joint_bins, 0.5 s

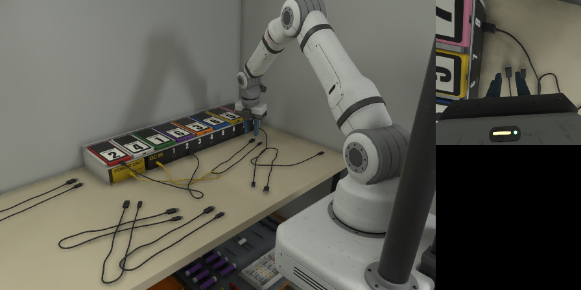R joints 18 48 87 -13 40 63, 654 -230 45, 5 -17 -98, -95 -31 0, 28. Torso joints 544. Base. Camera -250 708 600, 69 -58 -43, -65 -76 0

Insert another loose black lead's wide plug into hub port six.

128 130 128 127 126 129 65 128 128 128 128
